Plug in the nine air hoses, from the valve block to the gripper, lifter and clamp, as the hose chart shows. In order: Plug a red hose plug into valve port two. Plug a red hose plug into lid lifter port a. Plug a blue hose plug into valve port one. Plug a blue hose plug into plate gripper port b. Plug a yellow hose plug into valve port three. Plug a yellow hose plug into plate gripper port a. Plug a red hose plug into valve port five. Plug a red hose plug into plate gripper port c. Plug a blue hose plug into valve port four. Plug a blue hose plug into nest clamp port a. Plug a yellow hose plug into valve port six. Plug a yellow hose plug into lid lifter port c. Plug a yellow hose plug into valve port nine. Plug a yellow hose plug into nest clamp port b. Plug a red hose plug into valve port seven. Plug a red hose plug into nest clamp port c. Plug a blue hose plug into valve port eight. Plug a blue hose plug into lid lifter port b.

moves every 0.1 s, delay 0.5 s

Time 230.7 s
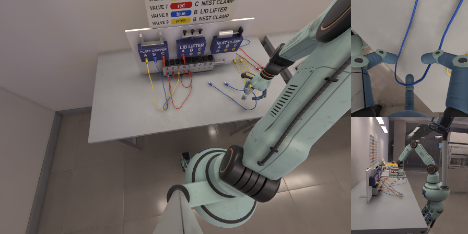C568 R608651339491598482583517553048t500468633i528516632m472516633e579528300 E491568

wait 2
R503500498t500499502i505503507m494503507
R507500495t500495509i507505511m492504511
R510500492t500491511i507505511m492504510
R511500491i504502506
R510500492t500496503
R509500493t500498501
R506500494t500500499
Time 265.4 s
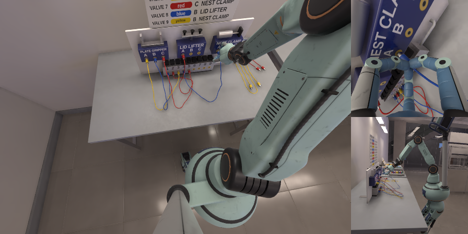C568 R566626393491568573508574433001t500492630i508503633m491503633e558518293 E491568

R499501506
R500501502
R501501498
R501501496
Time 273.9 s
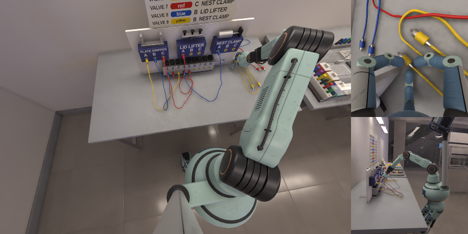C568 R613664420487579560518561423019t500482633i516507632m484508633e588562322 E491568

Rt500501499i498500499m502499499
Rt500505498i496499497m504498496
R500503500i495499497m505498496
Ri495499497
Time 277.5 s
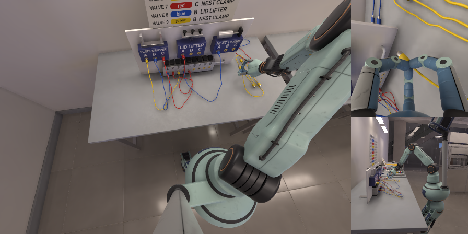C568 R607648385475574563505566425001t500492630i508503633m492503633e588537305 E491568

R448502482501501508500
R445503491501501507500
R444505500501501505500
R445507508501501504500
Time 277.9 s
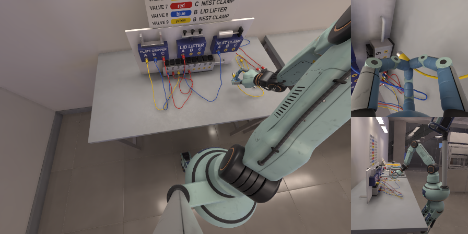C568 R591646367468569565495567426001t500492630i509503633m492503633e583527297 E491568

R446508512500500504500
R447510513500500503500
R456512518500500502500
R467514525500500502500
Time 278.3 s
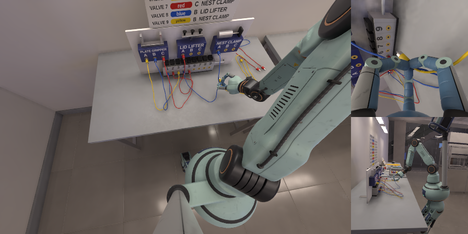C568 R568647361463564567486568428001t500492630i509503633m492503633e575524297 E491568

R479513527
R489512525
R494509520
R496507514
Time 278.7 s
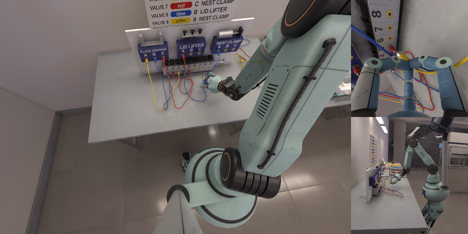C568 R544651366461562568483567428001t500492630i508502633m492503633e563527304 E491568

R498505507
R500502503
hold
R500501500
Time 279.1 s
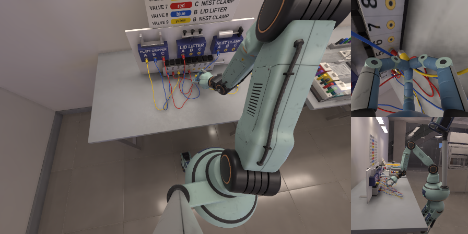C568 R536656377460561568481567428001t500492630i509502633m492502633e557533311 E491568

hold
hold
R500501503500499500500
R500500507501498500500
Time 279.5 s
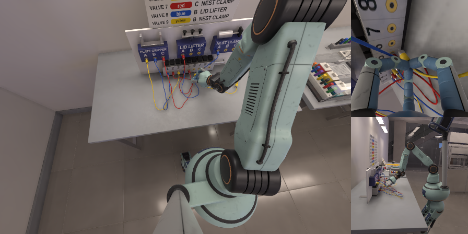C568 R535657380460561568481567428001t500492630i508502633m492502633e556536313 E491568

R500500509502497500500
R501500509502497500500
R500500508
R500500507500499500500
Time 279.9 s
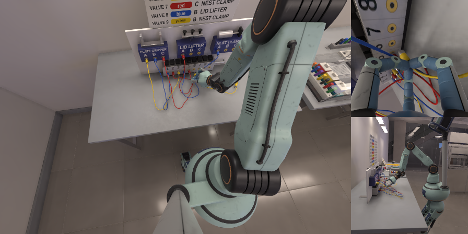C568 R535657381459561568481567428001t500492630i508502633m492502633e556536313 E491568

R499500506
R499500506
R498501507
R498501507
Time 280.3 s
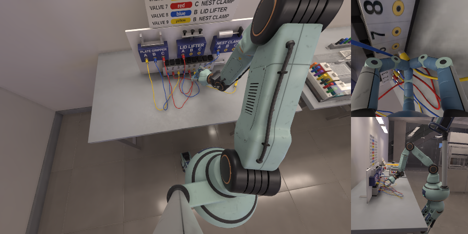C568 R535657384457559568484569430001t500492630i508502633m492502633e557537314 E491568

R498501509
R498501511
R498501512
R497501513
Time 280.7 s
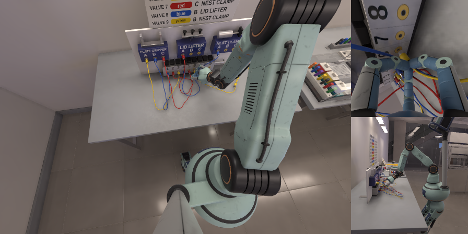C568 R535657387456559568484569429001t500492630i509503633m492502633e557538315 E491568

R497501513
R497501512
hold
R498502510
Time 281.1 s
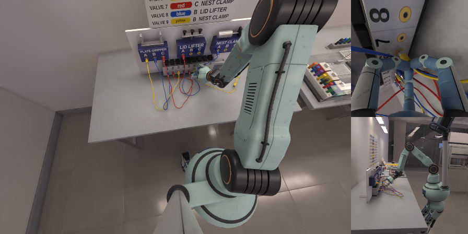C568 R535657389456559568484569429001t500493629i509504633m492504633e557539316 E491568

R499502507
R499502503
R500502500
R500502497
